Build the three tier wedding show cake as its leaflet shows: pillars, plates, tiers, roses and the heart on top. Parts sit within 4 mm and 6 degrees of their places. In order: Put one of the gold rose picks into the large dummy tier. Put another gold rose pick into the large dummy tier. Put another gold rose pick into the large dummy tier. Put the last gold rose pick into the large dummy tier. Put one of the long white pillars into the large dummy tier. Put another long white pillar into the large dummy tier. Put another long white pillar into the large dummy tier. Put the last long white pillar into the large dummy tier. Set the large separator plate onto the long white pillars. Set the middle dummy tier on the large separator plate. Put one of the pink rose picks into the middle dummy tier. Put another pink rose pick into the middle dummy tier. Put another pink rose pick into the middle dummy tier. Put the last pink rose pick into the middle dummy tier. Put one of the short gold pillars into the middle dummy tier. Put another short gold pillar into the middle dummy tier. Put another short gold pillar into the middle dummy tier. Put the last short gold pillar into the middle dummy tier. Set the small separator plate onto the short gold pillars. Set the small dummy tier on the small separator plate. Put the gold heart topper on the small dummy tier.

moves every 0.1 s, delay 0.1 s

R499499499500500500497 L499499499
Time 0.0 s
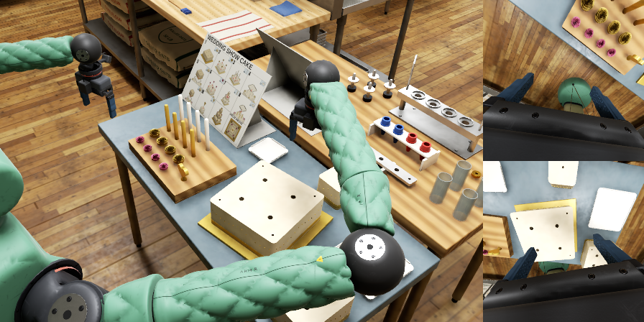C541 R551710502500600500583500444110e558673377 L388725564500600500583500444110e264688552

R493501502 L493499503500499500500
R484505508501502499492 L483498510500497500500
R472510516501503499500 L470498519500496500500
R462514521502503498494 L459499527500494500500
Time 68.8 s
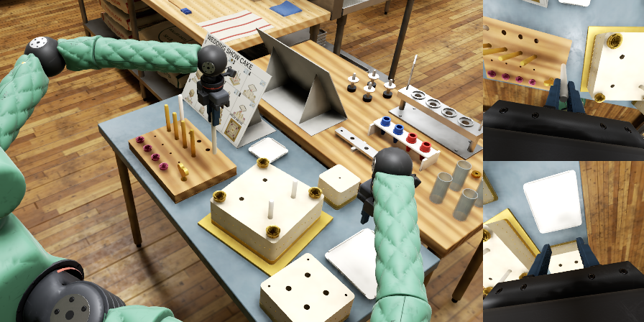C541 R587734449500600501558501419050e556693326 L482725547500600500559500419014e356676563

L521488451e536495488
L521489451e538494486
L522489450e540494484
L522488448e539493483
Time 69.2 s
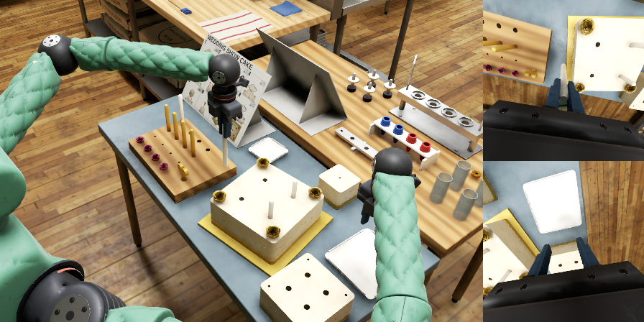C541 R587734449500600501558501419050e556693326 L491721527500600500559500419014e368672558

L521491450
L519499453
L515509464
L508517480
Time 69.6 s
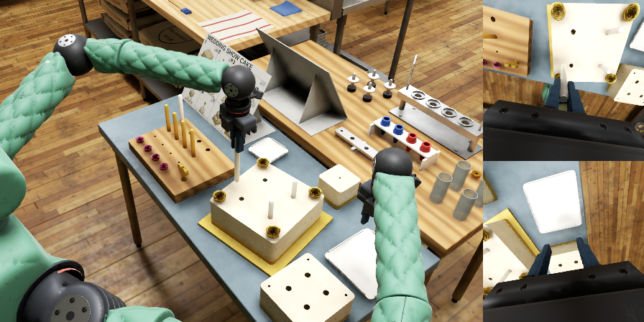C541 R587734449500600501558501419050e556693326 L501718507500600500559500419014e382668552

L501516494
L498508498
L498500499
hold
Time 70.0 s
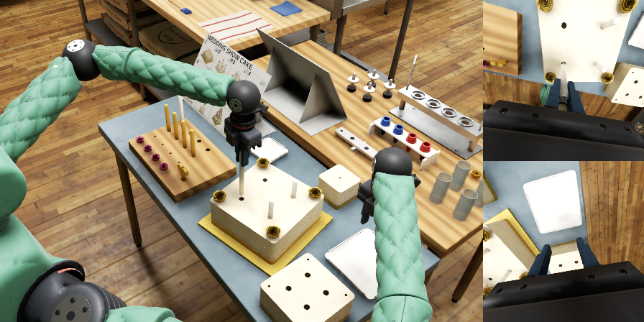C541 R587734450500600501558500419050e556693327 L503725502500600500559500419014e386672551

hold
hold
L499506501e506504498
L499513501
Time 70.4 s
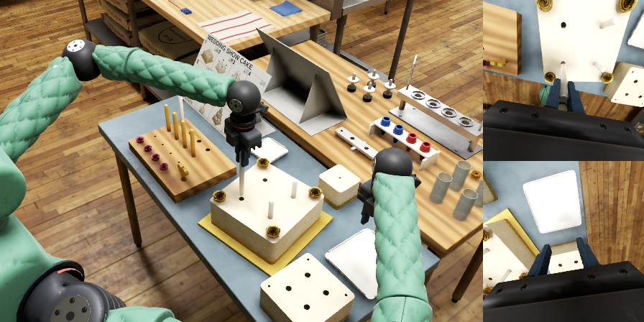C541 R587734449500600501558501419050e556693326 L503724501500600500559500419014e386672551

L499514500
L498512500
L498515499
L498521500
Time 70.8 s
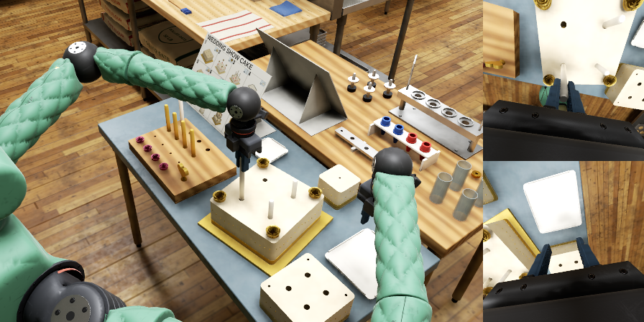C541 R587734449500600501558501419050e556693326 L503731502500600500559500419014e386675551

L499530500
L499537500e508522501
L499539499
L499534499
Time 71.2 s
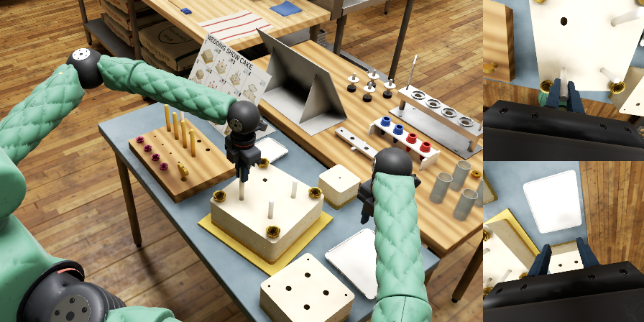C541 R587734449500600501558501419050e556693326 L503742502500600500559500419014e387680552

L498524499
L498516500
L498506500
hold
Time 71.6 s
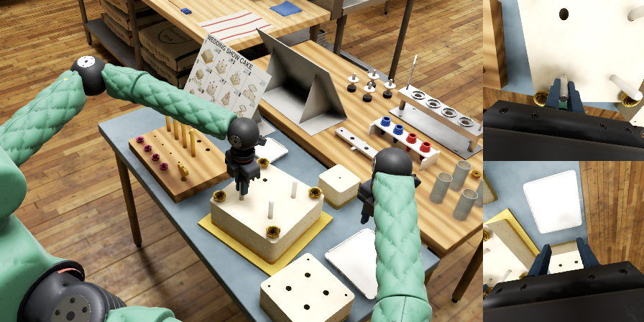C541 R587734449500600501558501419050e556693326 L503754502500600500559500419014e388686553

hold
hold
L499499500500500500522
hold
hold
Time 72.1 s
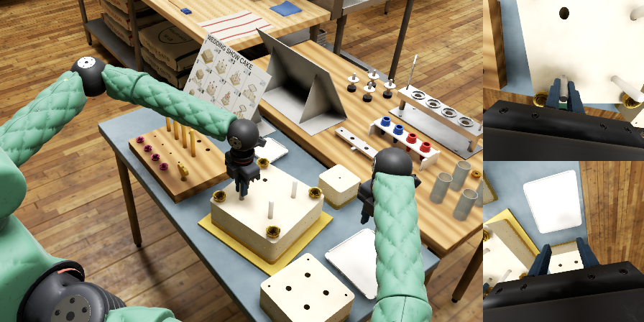C541 R587734449500600501558501419050e556693326 L503754502500600500559500419024e388687553

hold
L499492499
L499480499
L498466502e500484497
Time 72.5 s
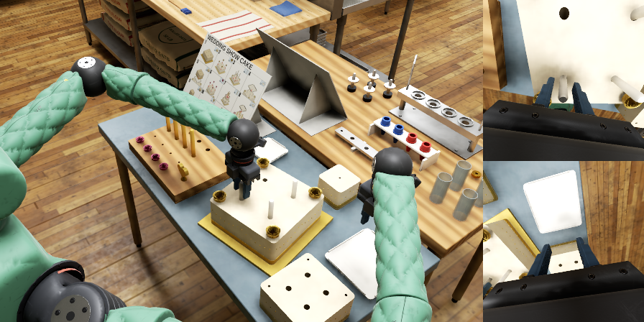C541 R587734449500600501558501419050e556693326 L503754502500600500559500419036e388686553

L495456507
L489459519
L481472534
L476487547
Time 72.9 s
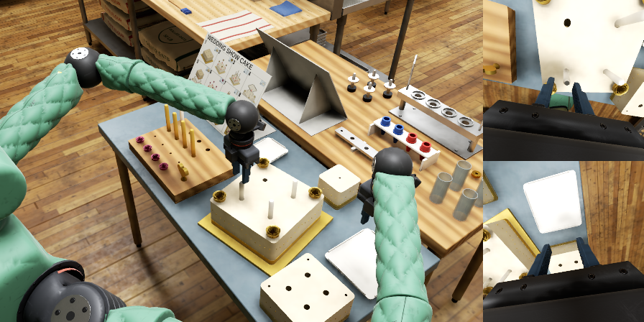C541 R587734449500600501558501419050e556693326 L502739505500600500559500419036e384678553

L474495551e470503513
L474497550
L474496550
L474497550
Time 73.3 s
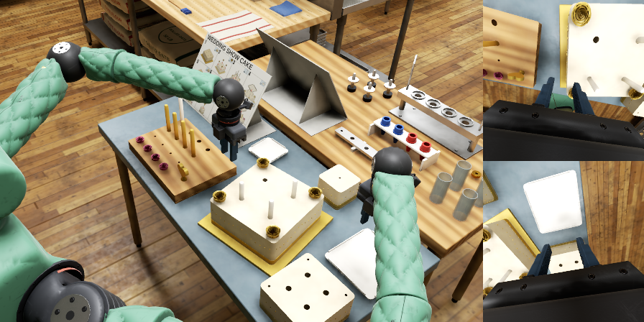C541 R587734449500600501558501419050e556693326 L491736527500600499559500419036e366679561

L474497549e474507509
L474497551e473506508
L474497552e475506507
L474497550e478508506
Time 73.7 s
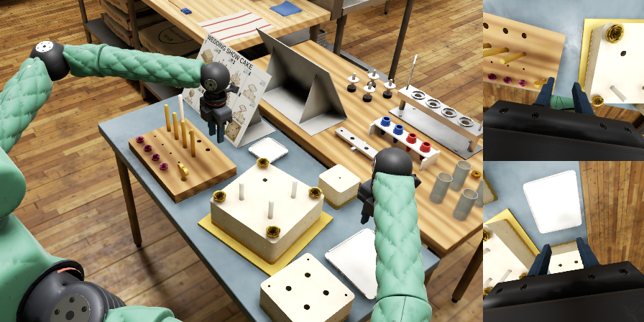C541 R587734449500600501558501419050e556693326 L482735546500600500559500419036e356680564

L474497549e479507505
L474497551e481506504
L475497549e484506503
L474496550501500500500e486507503
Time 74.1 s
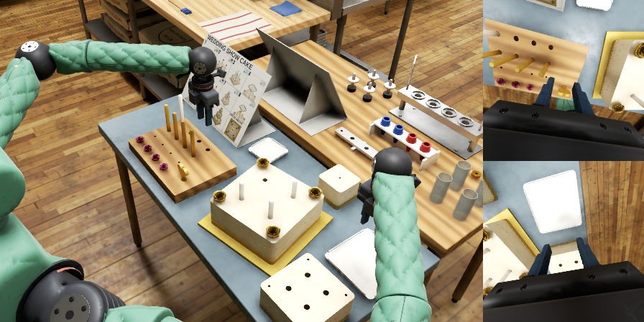C541 R587734449500600501558501419050e556693326 L470734569500600499559500419036e342682566

L474497550e486505502
L474497549
L474497550
L474497550
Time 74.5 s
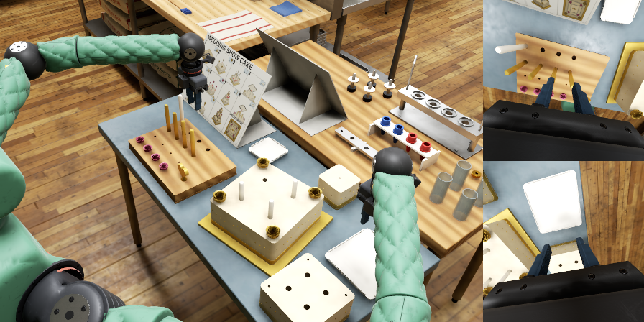C541 R587734449500600501558501419050e556693326 L461734587500600500559500419036e336683567

L475497549e497505501
L475501548e499505501
L477508545e501509501
L482515534e502513501
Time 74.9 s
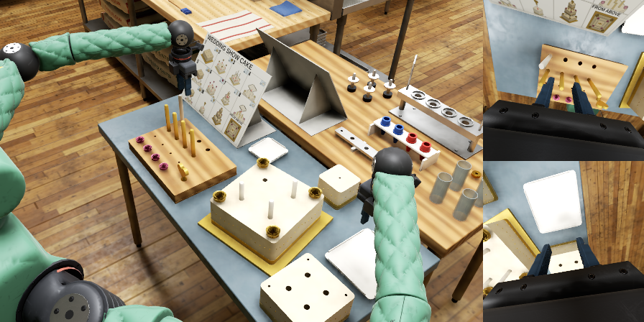C541 R587734449500600501558501419050e556693326 L451734608500600500559500419036e330684568

L489520520e504514501
L496517506
L498509501
hold
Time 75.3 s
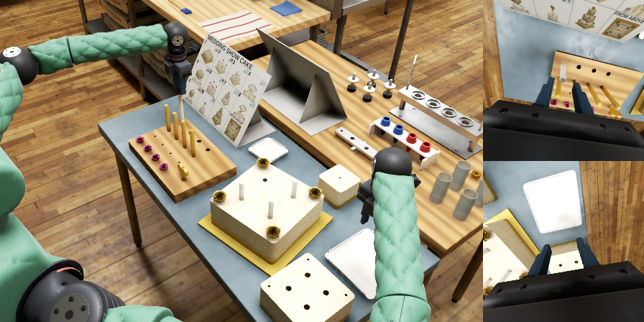C541 R587734449500600501558501419050e556693326 L447741617500600500559500419036e329688568

hold
hold
L499508499
L499518499500501499500
